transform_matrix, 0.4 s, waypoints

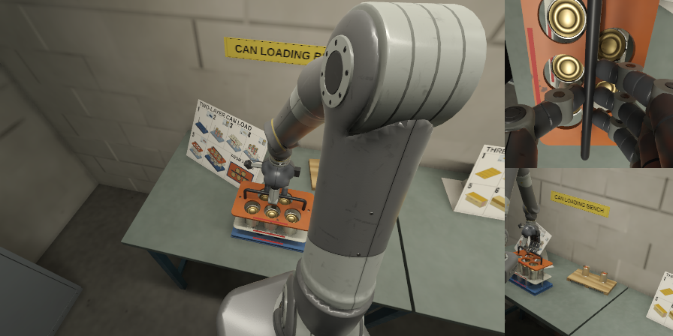R 439 -71 241, 2 -1 -100, 87 -49 2, 6, tips 0 -15 175, 30 14 178, 0 14 177, -30 14 178. Base. Camera 14 134 927, 62 -18 -76, -28 -96 0
matrix: 0.491 0.871 0.020 0.439 0.871 -0.490 -0.012 -0.071 0.000 0.023 -1.000 0.241; gripper: 0.006; thumb: 0.000 -0.015 0.175; index: 0.030 0.014 0.178; middle: 0.000 0.014 0.177; ring: -0.030 0.014 0.178
base: 0.000 0.000 0.000

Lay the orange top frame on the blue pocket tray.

matrix: 0.491 0.870 0.033 0.438 0.871 -0.491 -0.023 -0.070 -0.004 0.040 -0.999 0.218; gripper: 0.000; thumb: 0.000 0.006 0.165; index: 0.030 0.002 0.173; middle: 0.000 0.002 0.172; ring: -0.030 0.001 0.173
